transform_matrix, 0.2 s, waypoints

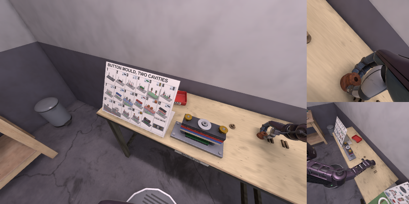R 618 -361 29, 0 -1 -100, 100 9 0, 21, tips 13 21 104, 20 55 105, 5 55 105, -8 34 52, -17 33 47. Base. Camera 124 31 556, 63 30 -72, 43 -90 0
matrix: -0.094 0.996 0.000 0.618 0.996 0.094 -0.007 -0.361 -0.007 0.000 -1.000 0.029; gripper: 0.021; thumb: 0.013 0.021 0.104; index: 0.020 0.055 0.105; middle: 0.005 0.055 0.105; ring: -0.008 0.034 0.052; little: -0.017 0.033 0.047
base: 0.000 0.000 0.000

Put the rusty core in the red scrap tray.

matrix: -0.094 0.996 0.000 0.618 0.996 0.094 -0.007 -0.360 -0.007 -0.001 -1.000 0.033; gripper: 0.006; thumb: 0.014 0.035 0.101; index: 0.019 0.047 0.104; middle: 0.004 0.049 0.103; ring: -0.008 0.034 0.051; little: -0.017 0.033 0.046
